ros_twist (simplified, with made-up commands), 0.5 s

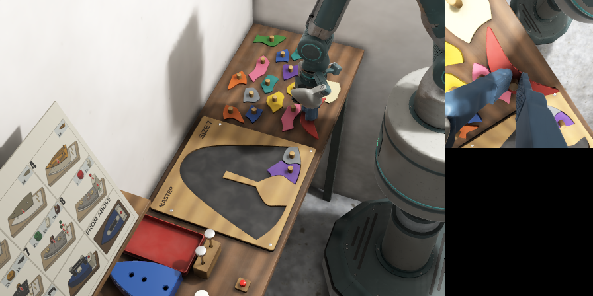R 358 75 51, -3 4 -100, -58 81 5, 13. Camera 76 1197 1336, 28 -56 -78, -92 -39 -5

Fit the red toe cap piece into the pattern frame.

twist: {linear: {x: 0.068, y: 0.054, z: 0.008}, angular: {x: 0.00, y: 0.00, z: -0.03}}
gripper: {position: 0.010}
